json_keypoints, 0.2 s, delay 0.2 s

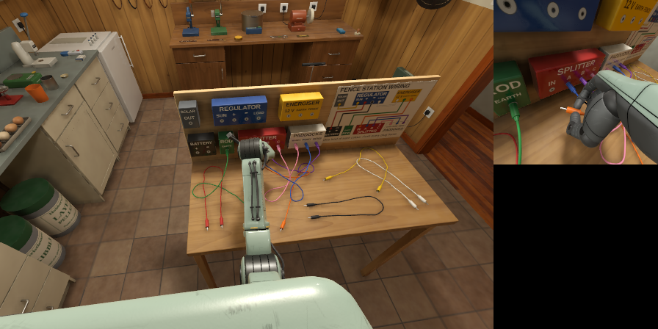R 138 701 110, -26 26 -93, 80 60 -6, 0, tips 23 41 128, 25 67 131, 8 53 78, -14 51 70. Base. Head 83 48. Camera 39 78 792, 8 66 -74, 99 -12 0
{"arm": {"points": [169.9, 669.3, 221.0, 130.3, 695.1, 110.2, 146.3, 707.1, 109.1], "thumb": [22.6, 41.1, 128.3], "index": [25.0, 67.1, 130.8], "middle": [8.1, 53.0, 78.3], "ring": [-13.6, 50.5, 69.7]}, "base": [0.0, 0.0, 0.000], "head": [1.452, 0.839]}

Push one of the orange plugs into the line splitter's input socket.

{"arm": {"points": [146.2, 662.4, 217.2, 125.5, 704.2, 106.2, 143.6, 712.7, 107.8], "thumb": [22.7, 44.9, 126.8], "index": [25.1, 63.1, 129.0], "middle": [8.0, 53.6, 76.8], "ring": [-13.6, 51.0, 69.2]}}
